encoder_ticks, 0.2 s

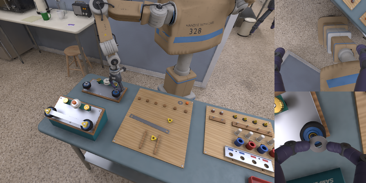R joints 68 117 -111 121 -49 -11 63, 66 -549 973, 0 0 -100, 91 42 0, 26, tips 0 -25 131, 0 18 131. L joints 150 27 -104 114 -82 54 -96, 282 200 1342, 0 0 -100, 0 -100 0, 126, tips 0 75 146, 0 -74 147. Torso joints 667. Base. Camera 753 -685 1653, -65 26 -71, 37 93 0
2821,3380,780,3424,1491,1924,2767,26,0,-25,131,0,18,131,3752,2353,859,3342,1114,2660,954,126,0,75,146,0,-74,147,667,0,0,2048

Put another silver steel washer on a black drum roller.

2819,3386,760,3406,1514,1930,2740,11,0,-21,129,0,12,128,3752,2353,859,3342,1114,2659,953,126,0,75,146,0,-74,147,667,0,0,2048
